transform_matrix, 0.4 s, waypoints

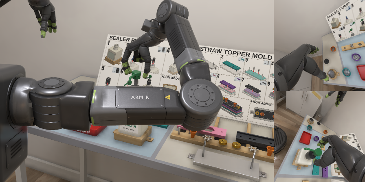R 356 -409 240, 0 0 -100, 57 82 0, 52, tips 15 13 124, 24 80 126, 6 80 125, -10 40 67, -22 39 60. L 498 -81 331, 0 0 -100, -100 0 0, 96, tips 15 12 123, 21 -106 124, 4 -106 125, -13 -107 122, -28 -104 102. Camera -523 -413 516, 93 0 -36, 2 -100 5
right matrix: -0.821 0.571 -0.002 0.356 0.571 0.821 0.000 -0.409 0.002 -0.001 -1.000 0.240; gripper: 0.052; thumb: 0.015 0.013 0.124; index: 0.024 0.080 0.126; middle: 0.006 0.080 0.125; ring: -0.010 0.040 0.067; little: -0.022 0.039 0.060
left matrix: 0.000 -1.000 -0.002 0.498 -1.000 0.000 0.002 -0.081 -0.002 0.002 -1.000 0.331; gripper: 0.096; thumb: 0.015 0.012 0.123; index: 0.021 -0.106 0.124; middle: 0.004 -0.106 0.125; ring: -0.013 -0.107 0.122; little: -0.028 -0.104 0.102

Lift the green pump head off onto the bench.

right matrix: -0.821 0.571 -0.002 0.356 0.571 0.821 0.001 -0.408 0.002 -0.001 -1.000 0.241; gripper: 0.041; thumb: 0.015 0.018 0.124; index: 0.024 0.075 0.126; middle: 0.006 0.075 0.125; ring: -0.010 0.040 0.066; little: -0.021 0.039 0.060
left matrix: 0.001 -1.000 -0.002 0.498 -1.000 -0.001 0.001 -0.081 -0.001 0.002 -1.000 0.331
